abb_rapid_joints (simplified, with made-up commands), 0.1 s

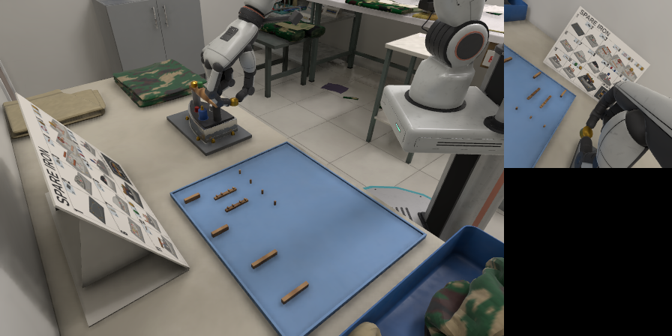R joints -11 17 103 26 37 -65, 652 205 170, 0 1 -100, 76 65 0, 8, tips 24 45 155, 25 85 157, 9 64 89, -14 61 79, -31 60 72. Torso joints 466. Base. Camera 537 955 551, 7 -79 -61, -100 -8 -2
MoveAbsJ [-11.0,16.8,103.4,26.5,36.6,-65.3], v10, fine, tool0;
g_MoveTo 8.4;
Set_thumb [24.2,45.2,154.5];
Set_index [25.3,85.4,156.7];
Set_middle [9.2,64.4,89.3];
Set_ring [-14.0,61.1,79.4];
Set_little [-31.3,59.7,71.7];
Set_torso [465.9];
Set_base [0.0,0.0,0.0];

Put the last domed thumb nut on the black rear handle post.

MoveAbsJ [-6.1,19.5,98.3,25.4,41.5,-70.1], v400, fine, tool0;
g_MoveTo 0.0;
Set_thumb [25.1,50.1,152.5];
Set_index [25.8,80.6,154.6];
Set_middle [9.2,64.5,89.3];
Set_ring [-14.3,61.4,79.2];
Set_little [-30.8,59.7,71.7];
Set_base [0.1,0.1,0.0];
